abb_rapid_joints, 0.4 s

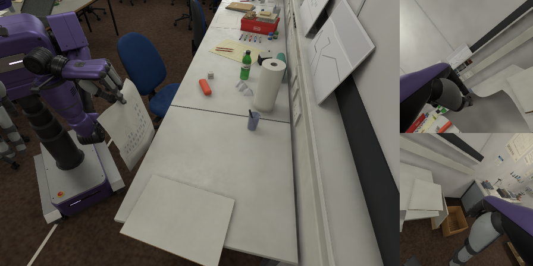R joints 108 7 -63 102 66 -116 83, 661 51 435, 0 0 -100, 100 0 0, 168, tips 26 -18 216, 37 182 218, 7 183 219, -22 184 213, -49 181 180. L joints 45 -12 -23 143 -81 -115 0, 578 416 344, 30 44 -85, -47 -70 -53, 0, tips 24 -66 219, 29 -90 220, 11 -79 109, -17 -75 98, -39 -73 89. Torso joints 320. Camera 1433 297 977, -58 36 -73, 53 85 0
T_ROB_R: MoveAbsJ [108.0,7.5,-62.8,102.4,66.1,-116.3,82.7], vmax, fine, tool0;
T_ROB_R: g_MoveTo 168.0;
T_ROB_R: Set_thumb [26.2,-18.4,216.2];
T_ROB_R: Set_index [36.9,182.3,218.3];
T_ROB_R: Set_middle [6.9,183.1,219.3];
T_ROB_R: Set_ring [-21.9,183.8,212.8];
T_ROB_R: Set_little [-49.1,180.7,180.0];
T_ROB_L: MoveAbsJ [44.8,-11.9,-22.5,142.9,-81.3,-115.3,-0.4], vmax, fine, tool0;
T_ROB_L: g_MoveTo 0.0;
T_ROB_L: Set_thumb [24.2,-66.2,219.1];
T_ROB_L: Set_index [29.3,-90.0,219.8];
T_ROB_L: Set_middle [11.2,-78.8,109.3];
T_ROB_L: Set_ring [-17.3,-74.9,98.0];
T_ROB_L: Set_little [-38.6,-73.1,89.0];
Set_torso [320.2];

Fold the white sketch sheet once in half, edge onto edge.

T_ROB_L: MoveAbsJ [43.9,-7.7,-16.6,142.4,-72.3,-115.9,2.1], vmax, fine, tool0;
T_ROB_L: g_MoveTo 0.1;
T_ROB_L: Set_thumb [27.2,-78.7,214.6];
T_ROB_L: Set_index [30.7,-80.8,216.9];
T_ROB_L: Set_middle [11.2,-78.8,109.2];
T_ROB_L: Set_ring [-18.1,-75.0,97.7];
T_ROB_L: Set_little [-38.1,-73.0,89.4];
